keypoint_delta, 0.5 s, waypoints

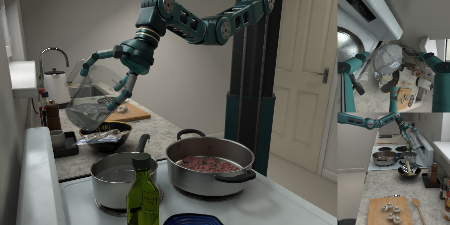R -164 114 663, -71 69 15, -38 -55 74, 110, tips 0 -65 153, 54 31 153, -54 31 153. Camera 1312, 0 26 96, 100 0 0

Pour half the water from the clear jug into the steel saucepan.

R497500496489488508498502483t500529499i459471491m540473492
